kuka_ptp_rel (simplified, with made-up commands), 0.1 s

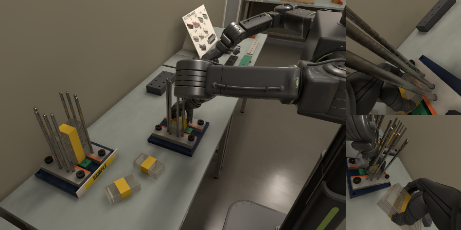R joints 76 68 -87 128 56 -54 40, 461 -189 201, 1 0 -100, 88 48 0, 44, tips 13 10 104, 20 66 105, 5 66 106, -9 36 47, -18 35 43. L joints 87 12 -125 99 37 -67 110, 507 12 69, 3 7 -100, -100 1 -3, 44, tips 13 -6 104, 20 -62 105, 6 -63 105, -9 -36 46, -18 -35 43. Torso joints 843. Base. Camera 215 734 691, 33 -72 -61, -91 -42 1

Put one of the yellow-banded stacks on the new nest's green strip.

R: PTP_REL {A1 -0.18, A2 -0.02, A3 -0.09, A4 -0.05, A5 -0.26, A6 0.15, A7 0.09}
R: GRIP(28.4)
L: PTP_REL {A1 -0.89, A2 0.39, A3 0.85, A4 -0.17, A5 -0.58, A6 -0.44, A7 -0.69}
L: GRIP(28.5)
SET_torso({t1 1.5})
